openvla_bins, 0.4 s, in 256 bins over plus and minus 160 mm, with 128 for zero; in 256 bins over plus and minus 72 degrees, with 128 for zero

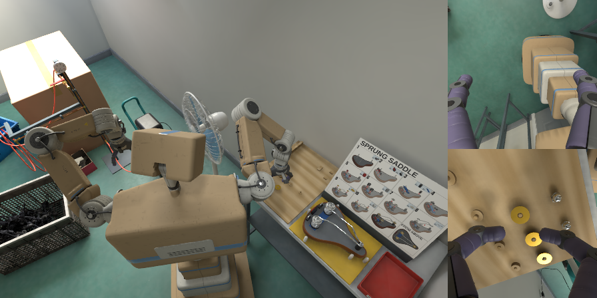R 266 167 1323, 7 64 77, -98 19 -7, 39, tips 0 -28 130, 0 27 131. L -420 55 1208, 7 63 77, 99 -14 3, 126, tips 0 75 146, 0 -74 147. Base. Camera 1203, -7 -63 -77

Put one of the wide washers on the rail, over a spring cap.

129 134 135 128 128 128 78 128 128 128 128 128 128 129 128 128 128 128 128 255 128 128 128 128 128 128 128 128 128
